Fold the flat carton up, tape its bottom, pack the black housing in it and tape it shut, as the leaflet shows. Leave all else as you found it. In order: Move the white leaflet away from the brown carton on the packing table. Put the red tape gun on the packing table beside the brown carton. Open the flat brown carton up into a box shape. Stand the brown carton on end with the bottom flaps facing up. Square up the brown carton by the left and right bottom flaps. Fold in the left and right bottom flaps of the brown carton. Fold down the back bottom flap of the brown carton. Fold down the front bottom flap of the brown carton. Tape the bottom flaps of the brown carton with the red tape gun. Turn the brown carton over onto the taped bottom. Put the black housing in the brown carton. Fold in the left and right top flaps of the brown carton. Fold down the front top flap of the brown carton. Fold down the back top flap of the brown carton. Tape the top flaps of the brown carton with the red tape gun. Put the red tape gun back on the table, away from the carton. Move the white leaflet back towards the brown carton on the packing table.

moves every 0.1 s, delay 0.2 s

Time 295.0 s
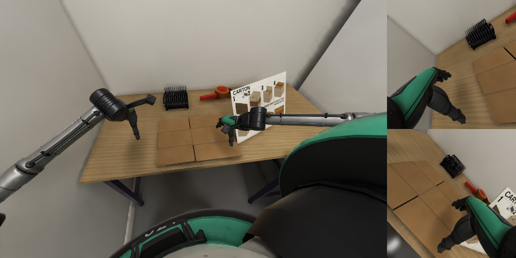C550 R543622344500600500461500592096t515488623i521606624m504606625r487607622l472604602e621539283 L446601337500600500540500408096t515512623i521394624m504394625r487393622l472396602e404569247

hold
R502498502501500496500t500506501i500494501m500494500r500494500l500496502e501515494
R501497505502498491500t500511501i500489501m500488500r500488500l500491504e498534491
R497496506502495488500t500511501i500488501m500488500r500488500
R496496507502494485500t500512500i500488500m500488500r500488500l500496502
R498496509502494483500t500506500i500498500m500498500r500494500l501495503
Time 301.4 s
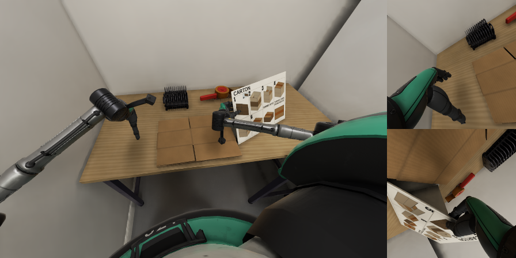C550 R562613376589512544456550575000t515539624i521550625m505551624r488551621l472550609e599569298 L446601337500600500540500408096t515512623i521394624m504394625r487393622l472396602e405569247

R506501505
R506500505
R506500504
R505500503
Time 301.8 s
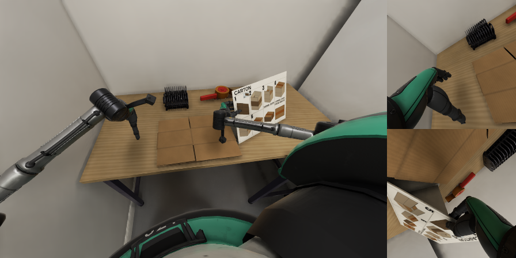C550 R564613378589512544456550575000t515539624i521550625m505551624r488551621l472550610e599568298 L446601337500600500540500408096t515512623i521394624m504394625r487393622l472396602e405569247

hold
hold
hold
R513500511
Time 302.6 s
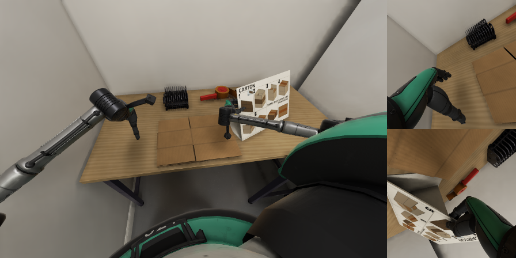C550 R574613387589512543457550575000t515539624i521550625m505551624r488551621l473550610e601566298 L446601337500600500540500408096t515512623i521394624m504394625r487393622l472396602e405569247

R529500524
R529500524
R528501525
R528501525
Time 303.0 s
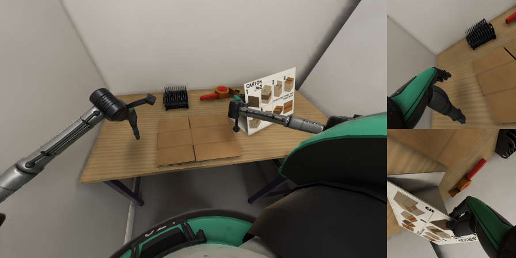C550 R585613396589512543457550575000t515539624i521550625m505551624r488551621l473550609e603563298 L446601337500600500540500408096t515512623i521394624m504394625r487393622l472396602e405569247

R528501524
R528501524
R527501524
R528501524
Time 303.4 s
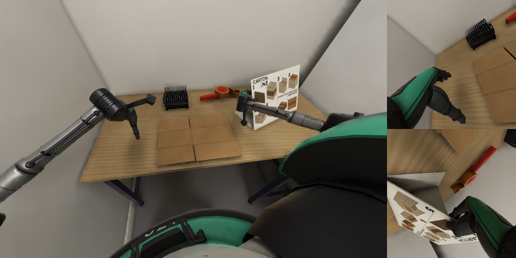C550 R598614407589512543457550575000t515539624i521550625m505551624r488551621l473550609e601563300 L446601337500600500540500408096t515512623i521394624m504394625r487393622l472396602e405569247

R529501524
R528501524
R526501522
R522501518t507543474i497474486l502497499
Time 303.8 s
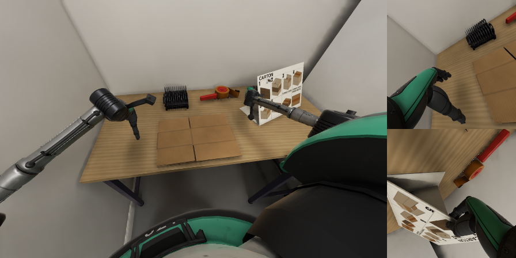C550 R608614416589512543457550575000t515539624i521550625m505551624r488551621l473550609e597564303 L446601337500600500540500408096t515512623i521394624m504394625r487393622l472396602e405569247

R517501513
R509501507
hold
hold
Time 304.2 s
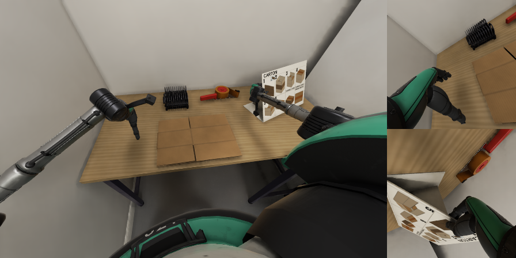C550 R615614422589512543457550575000t515539624i521550625m505551624r488551621l473550610e593564306 L446601337500600500540500408096t515512623i521394624m504394625r487393622l472396602e405569247

R501500500500500500500
hold
hold
hold
Rt506538479i497478488m500494496r500497499
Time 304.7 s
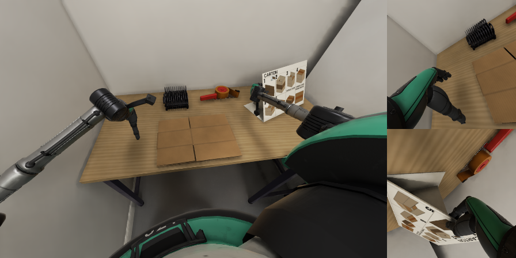C550 R615613421589512543457550575000t515538624i522550626m505551624r488551621l473550610e593564306 L446601337500600500540500408096t515512623i521394624m504394625r487393622l472396602e405569247

Rt502517494i499490496m500497499r500499500l501499499
Rt500499500i499500500m500501500r500501500l500501500
Rt500499500i500501500l500501500
Rt500499500i500501500m500502500r500502500l500502500
Rt500499500i500502500m500502500r500503500l500503500
R500500500t500497499i500506500m500505500r500505500l500505500
Rt500491499i500513498m500511500r500510500l499514500
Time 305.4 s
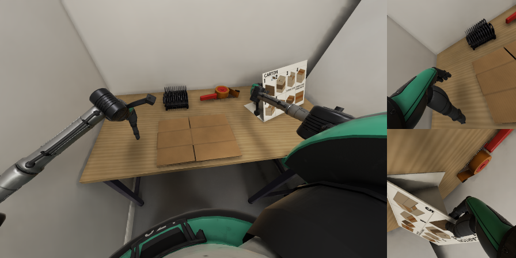C550 R615614421589512543457550575001t515535625i521550626m505553624r488553621l473552609e593564306 L446601337500600500540500408096t515512623i521394624m504394625r487393622l472396602e405569247

Rt500486499i500521499m500515501r500513500l499517500
Rt500486500i500520500m499516501r500515501l500517500
Rt500492500i500512501r500512501
Rt500497500l500506499
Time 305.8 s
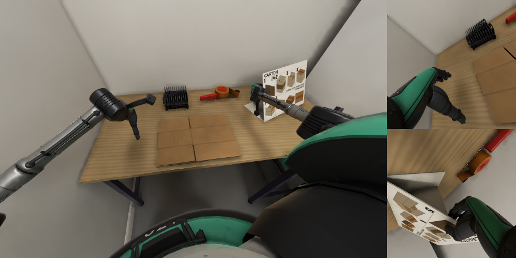C550 R615614421589512543457550575028t515524624i521567625m505566625r488565621l472568610e593564306 L446601337500600500540500408096t515512623i521394624m504394625r487393622l472396602e404569247

hold
hold
hold
hold
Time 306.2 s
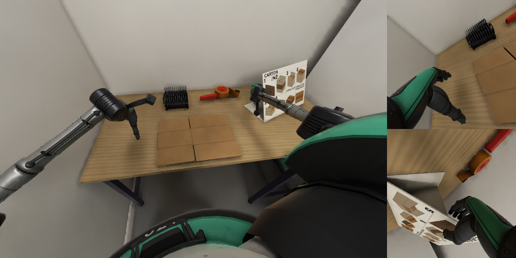C550 R615614421589512543457550575040t515519624i521575625m504574625r488575622l472577609e593564306 L446601337500600500540500408096t515512623i521394624m504394625r487393622l472396602e405569247

R487498493t500496500i500505500m500505500r500505500l500504500
R473496486t500493500i500507500m500508500r500508500l501507500
R465496482r500506500
R466495483501501501500l500503500
R474495491500503507500
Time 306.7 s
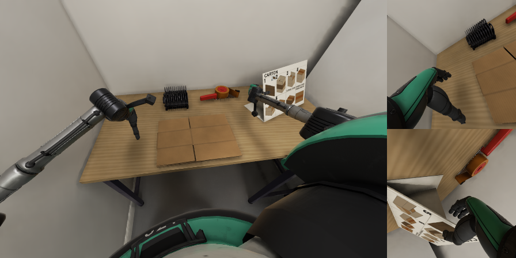C550 R608613418589512544456550575051t515514624i521580625m504580625r488581622l473582609e596564303 L446601337500600500540500408096t515512623i521394624m504394625r487393622l472396602e404569247

R484495499500506513500
R490494504500508517500
R491495504500509517500
R491494504500509517500
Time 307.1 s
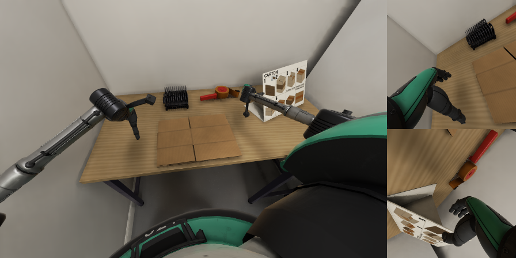C550 R598611415589523539455544578054t515512624i521581625m504582625r488582622l472584609e595564304 L446601337500600500540500408096t515512623i521394624m504394625r487393622l472396602e405569247

R491495504500509517500
R492494504500508517500
R492495504500508517500
R493495504500508517500
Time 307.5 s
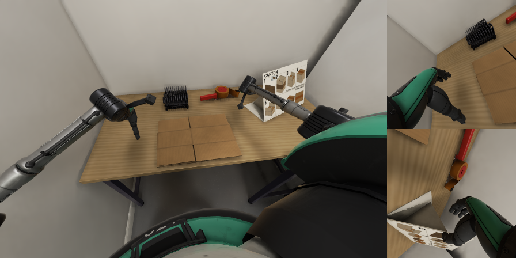C550 R594610416585545527455533583055t515512624i521581625m504582625r488582622l472584609e592563306 L446601337500600500540500408096t515512623i521394624m504394625r487393622l472396602e405569247

R493495504500508518500
R493495503500508518500
R492494503500508517500
R492494503500508517500
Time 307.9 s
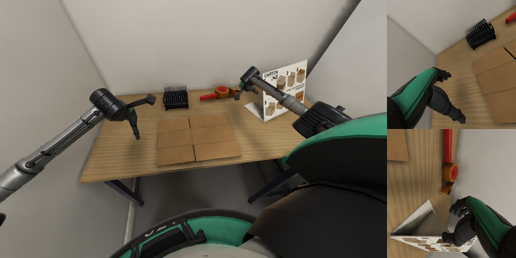C550 R591609417573566518458522588055t515512624i521581625m504582625r488582622l472584609e590563308 L446601337500600500540500408096t515512623i521394624m504394625r487393622l472396602e405569247

R492495502500509517500
R492496502499509517500
R492495503500508517500
R492496504500508517500
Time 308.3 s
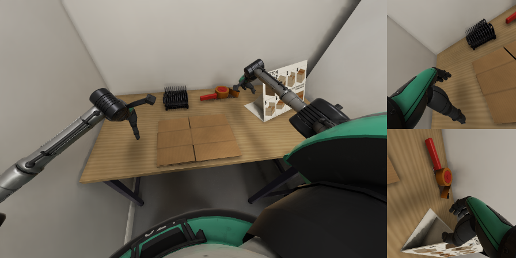C550 R587608418557582510465513593055t515512624i521581625m504582625r488582622l472584609e587562310 L446601337500600500540500408096t515512623i521394624m504394625r487393622l472396602e405569247

R492497503500508517500
R492496503500508517500
R493496504500508517500
R493496504500509517500
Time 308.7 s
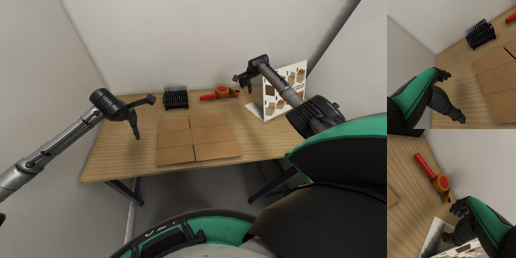C550 R582607419535593504474506596055t515512624i521581625m504582625r488582622l472584609e585561312 L446601337500600500540500408096t515512623i521394624m504394625r487393622l472396602e405569247

R493496504500508517500
R494496503500508517500
R494496501500508516500
R496498500500505510500
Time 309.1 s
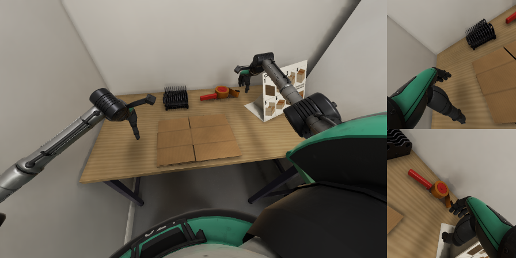C550 R578606421511599500485501599055t515512624i521581625m504582625r488582622l472584609e583560313 L446601337500600500540500408096t515512623i521394624m504394625r487393622l472396602e405569247

R498499500
hold
hold
B501499501
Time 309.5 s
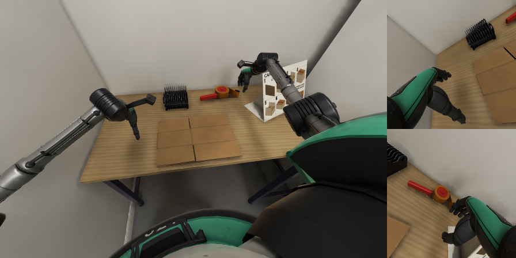C550 R576605421499600500491500600055t515512624i521581625m504582625r488582622l472584609e583560313 L446601337500600500540500408096t515512623i521394624m504394625r487393622l472396602e404569247

B505494511
B513485527
B522476545
B529470556
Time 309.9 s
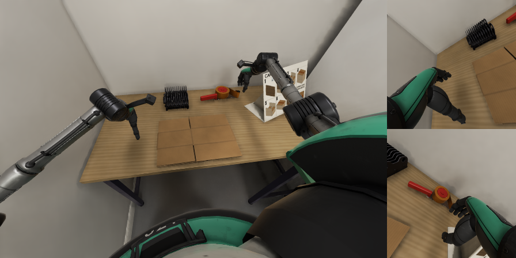C550 R577604421500600500490500600055t515512624i521581625m504582625r488582622l472584609e583560317 L446601338500600500540500408096t515512623i521394624m504394625r487393622l472396602e405569248

B531468559
B528470554
B521477543
B511487525
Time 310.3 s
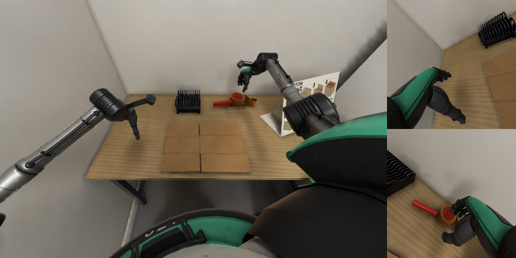C551 R576606420500600499490501600055t515512624i521581625m504582625r488582622l472584609e582560311 L446601337499600499540500408096t515512623i521394624m504394625r487393622l472396602e404568245

hold
hold
hold
hold
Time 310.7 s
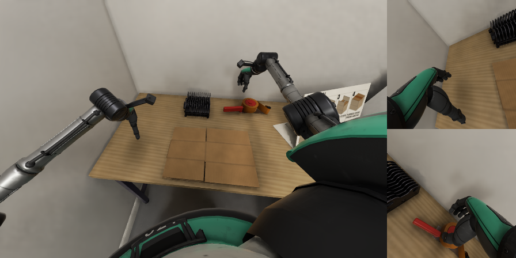C550 R577605421500600500490500600055t515512624i521581625m504582625r488582622l472584609e583560314 L446601337500600500540500408096t515512623i521394624m504394625r487393622l472396602e405569248

L501501503
hold
hold
hold
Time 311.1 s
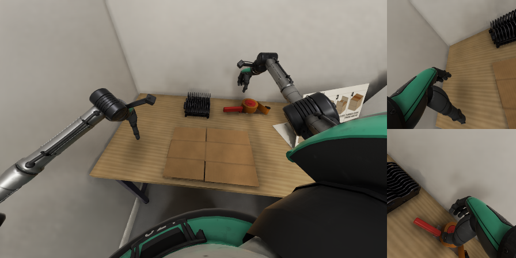C550 R576606421500600500490500600055t515512624i521581625m504582625r488582622l472584609e583560312 L446601337500600500540500408096t515512623i521394624m504394625r487393622l472396602e404569246

hold
hold
R500502501 L500501501
R500506500e498507500 L500506501e505515499
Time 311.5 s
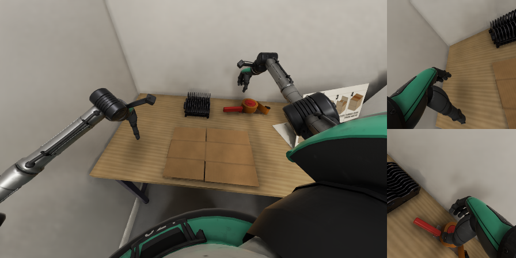C550 R576605421500600500490500600055t515512624i521581625m504582625r488582622l472584609e583560313 L446601337500600500540500408096t515512623i521394624m504394625r487393622l472396602e405569247

R500513500e497518501 L500514500e510531498
R500522499e497527501 L500523498e512542498
R500527500e498530501 L500527499e512544497
R500526501e499528501 L500525501500500500500e511540498
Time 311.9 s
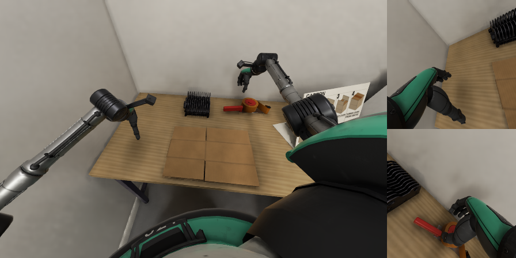C551 R577606420500600500490500600055t515512624i521581625m504582625r488582622l472584609e582563313 L446602337500600500540500408096t515512623i521394624m504394625r487393622l472396602e408576246

R500523500e499527501 L500523501e509536500
R500519500e500526501 L500520500e508533501
R500519499e500526501 L500519499e509533501
R500518500e500526501 L500518499e510534501
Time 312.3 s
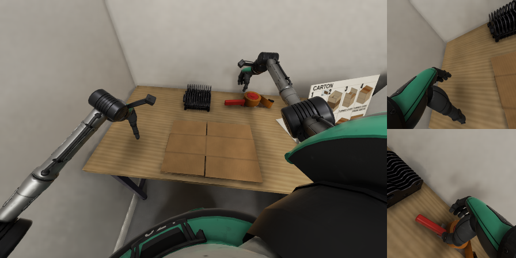C552 R578607418500600500490500600055t515512624i521581625m504582625r488582622l472584609e583565310 L447602334500600500539500408096t515512623i521394624m504394625r487393622l472396602e413581243

R500514500e501526501 L500514500e511534502
Re501518501 Le512526503
R501499500 L500500500
hold
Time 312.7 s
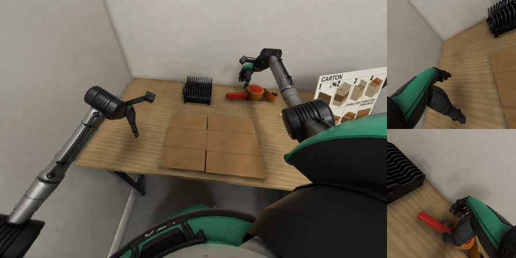C554 R579604415500600500491500600055t515512624i521581625m504582625r488582622l472584609e585565308 L449599331500600500539500408096t515512623i521394624m504394625r487393622l472396602e419584240

hold
hold
R498513499 L500501500
R498524498
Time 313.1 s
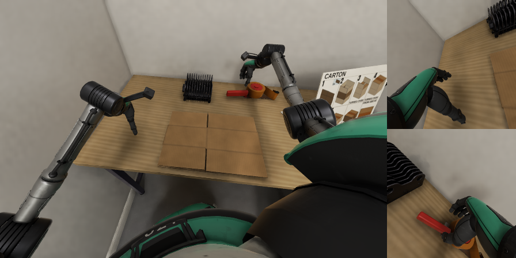C553 R579603415500600500491500600055t515512624i521581625m504582625r488582622l472584609e585564308 L448598332500600500539500408096t515512623i521394624m504394625r487393622l472396602e419584241

R498529498
R498527500
R499527501
R500527501500501500500
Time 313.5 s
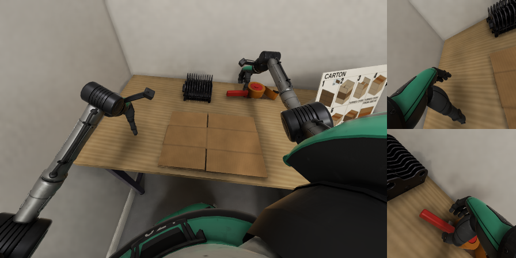C554 R578612415500600500490500600055t515512624i521581625m504582625r488582622l472584609e583567307 L449599331500600500539500408096t515512623i521394624m504394625r487393622l472396602e419584241

R500528500
R499528499
R499518499
hold
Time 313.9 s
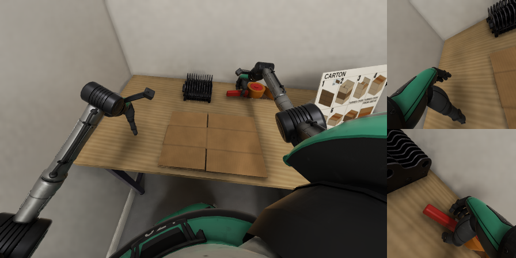C553 R578623415500600499491501600055t515512624i521581625m504582625r488582622l472584609e580569308 L449599331500600500539500408096t515512623i521394624m504394625r487393622l472396602e419584241

hold
hold
Rt500504500i500497500m500497500r500497500l500496500
Rt500506500i500495500m500495500r500495500l500494500
Ri500495500m500495500r500495500l500494500
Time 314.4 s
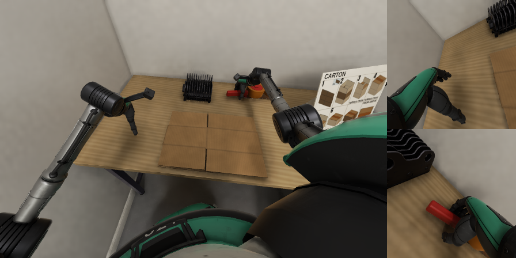C553 R578626415500600500491500600054t515512624i521581625m504582625r488582622l472584609e579569308 L449599332500600500539500408096t515512623i521394624m504394625r487393622l472396602e419584241

Rt500504500i500495500m500495500r500495500l500494500
Rt500504500i500495500m500495500r500495500l500494500
Ri500495500m500495500r500495500l500494500
Rt500503500i500495500m500495500r500494500l500494500
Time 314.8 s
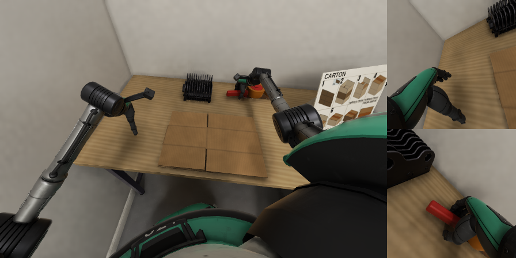C553 R578626415500600500491500600040t515519624i521574625m504574625r488574622l472574609e579569308 L449599332500600500539500408096t515512623i521394624m504394625r487393622l472396602e419584241

Rt500503500i500495500m500495500r500494500l500495500
Rt500504500i500495500m500495500r500494500l500495500
Ri500495500m500495500r500494500l500495500
Rt500504500i500495500m500495500r500494500l500495500
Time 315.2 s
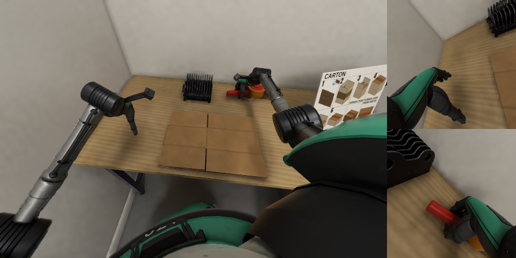C553 R578626415500600500491500600031t515522624i521568625m504569625r488568622l472568609e579569308 L449599331500600500539500408096t515512623i521394624m504394625r487393622l472396602e419584241

Rt500504500i500495500m500495500r500500499l500495500
Rt500504500i500495500m500495500l500495500
Rt500504500i500494500m500495500r500502500l500495500
Rt500499500i500494500m500499500l500501500
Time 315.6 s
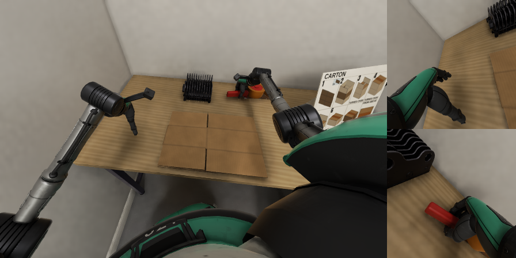C553 R578626415500600500491500600021t515526624i521562626m504563625r488564621l472562609e579569308 L449599331500600500539500408096t515512623i521394624m504394625r487393622l472396602e419584241

Rt501517495i499492497m500497498r500499500l501499500
Rt504534487i499485493m500493496r500496499l501498500
Rt506545478i499478489m501489495r500494498
Ri499477489m501488495l500497499
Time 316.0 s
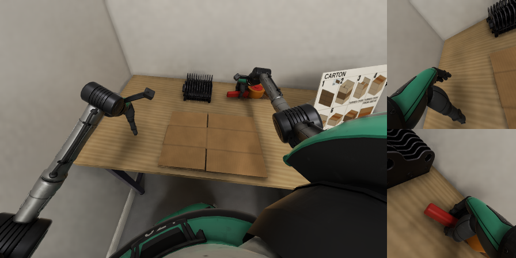C553 R578626415500600500491500600017t515527624i521559626m504560625r488565622l472561609e579569308 L449599332500600500539500408096t515512623i521394624m504394625r487393622l472396602e419584241

R501497500i500474488m501486494r500496499l501496499
R501481499
R501463499t504541479
R501451501
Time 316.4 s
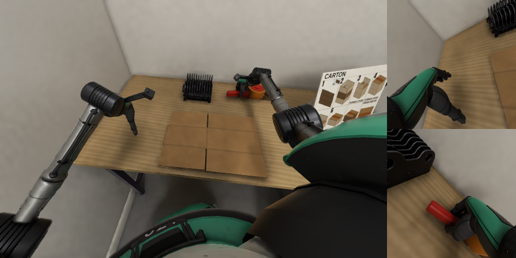C554 R578624414500600499491501600015t517530624i521561626m504560625r487561621l472560609e580569307 L449599331500600500539500408096t515512623i521394624m504394625r487393622l472396602e419584240

R500448501
R498449501
R497452500
R498453501500500499500
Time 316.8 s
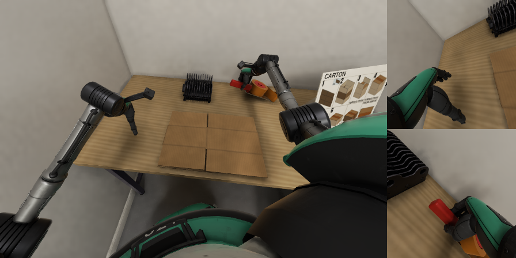C554 R578607415499600500491500600015t517530624i522561626m504560626r487560621l472559609e584565308 L448599331500600500539500408096t515512623i521394624m504394625r487393622l472396602e419584241

R501453501
R501452500
R500452498
R499453498t502541479r501496499l500499500
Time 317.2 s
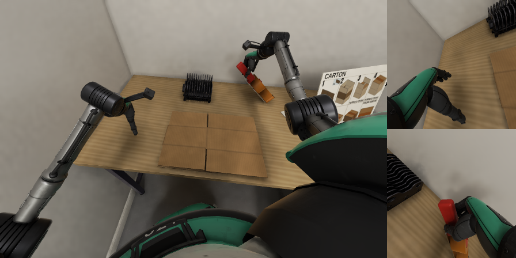C554 R578588415500600499491501600015t517530624i522560626m504561626r487561621l473557609e585559310 L449599331500600500539500408096t515512623i521394624m504394625r487393622l472396602e419584240

R499458499
R499473500
hold
R500498499
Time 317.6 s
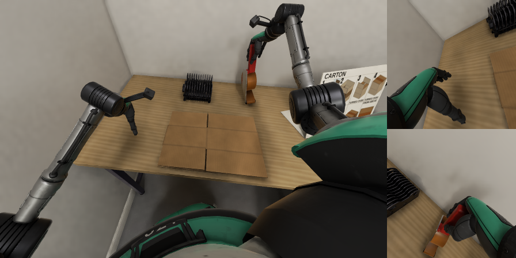C554 R578570415500600500491500600015t517530624i522560626m504561626r488561621l473556609e584553313 L449599331500600500539500408096t515512623i521394624m504394625r487393622l472396602e419584240

hold
R499498497501500500500
R499499482505498499500
R497499466510496499500
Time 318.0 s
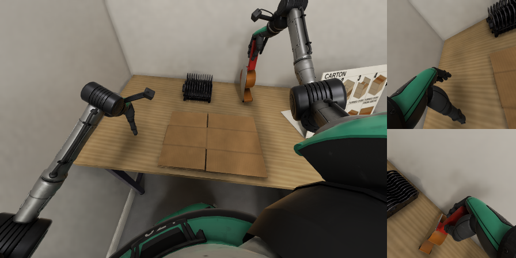C554 R578570415500600499491500600015t517530624i522560626m504561626r488561621l473556609e584553313 L448599331500600500539500408096t515512623i521394624m504394625r487393622l472396602e419584240

R496500454512494499500e531543458
R496498447513492499500t501541479r500495498l500499500e525542453
R496499443512491498500e521539449
R496499442512490497500
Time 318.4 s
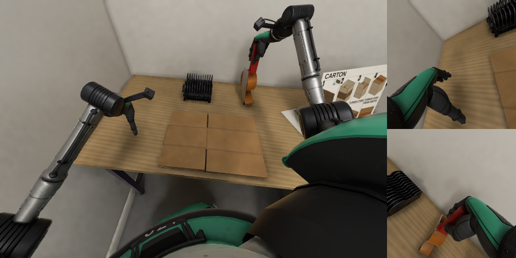C554 R576570401501599514485486598015t517530624i522560626m504561626r488561621l473556609e596569297 L448599331500600500539500408096t515512623i521394624m504394625r487393622l472396602e419584240

R496500442511488496500
R495500445509486495500
R493501451507485493500
R492501458505484493500
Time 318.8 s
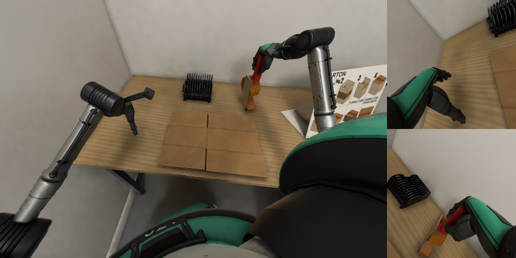C554 R575570378501595531469471591015t516530624i522560626m504561626r487561621l473555609e601583275 L449599331500600500539500408096t515512623i521394624m504394625r487393622l472396602e419584240

R491501466502482493500
R491501475499482493500
R490501484497482494500
R490500493495482495500
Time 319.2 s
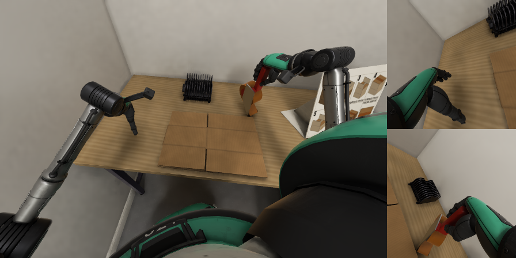C554 R571571362502593537443471577015t516530624i522560626m504561626r487561621l473555609e602586264 L449599331500600500539500408096t515512623i521394624m504394625r487393622l472396602e419584241

R489500499494482496500
R488500504493483496500m500485492l500499500
R487499509493483497500
R486498515493483498500
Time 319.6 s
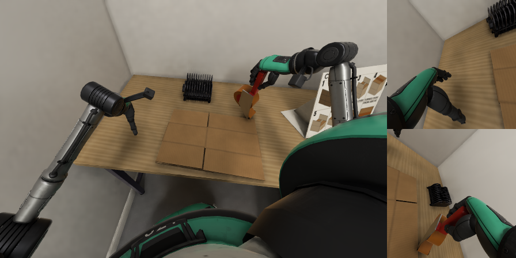C554 R567572360500595530426480564015t516530624i522560626m504561626r487561621l473555609e606580270 L449599331500600500539500408096t515512623i521394624m504394625r487393622l472396602e419584241

R485497519492483499500
R483496523492483499500
R482494527493483499500e492471541
R482493529494483499500e481475544
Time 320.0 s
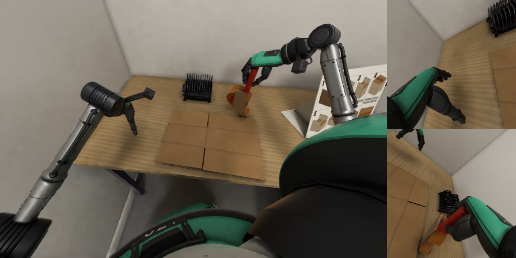C554 R561572366498598518412490546015t516530624i522560626m503560626r487561621l473554609e609568285 L449599331500600500539500408096t515512623i521394624m504394625r487393622l472396602e419584241

R481492532494483499500e470479546
R479491535494483498500e459478549
R479491536495483498500e454473546
R480490534497485498500e454468539
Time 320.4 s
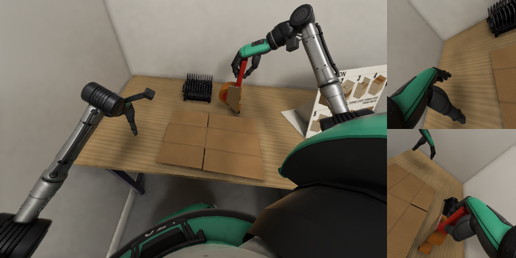C553 R553570378497600506403496523015t515530624i522560626m503560626r487561621l473554609e597558304 L448599331500600500540500408096t515512623i521394624m504394625r487393622l472396602e419585241

R482491532499487497500
R485492524499490497500
R491494512
R497497503501498500500
